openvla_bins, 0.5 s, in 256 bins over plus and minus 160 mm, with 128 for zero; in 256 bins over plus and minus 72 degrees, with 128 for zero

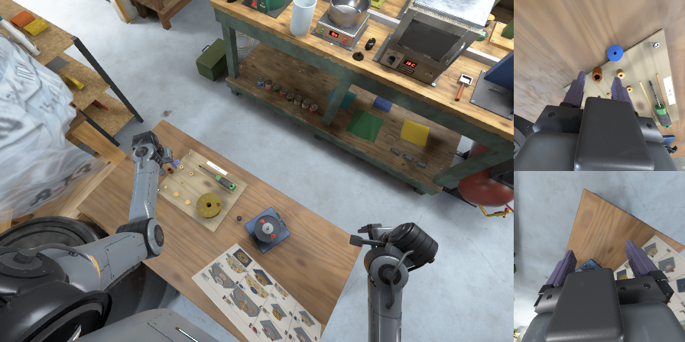R 330 233 675, 0 38 93, 5 93 -38, 94. L -385 -20 979, 0 38 93, 97 -21 8, 50. Base. Camera 965, 0 -38 -93

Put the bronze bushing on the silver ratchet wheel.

128 128 128 128 128 128 255 127 130 132 128 128 128 135 128 128 128
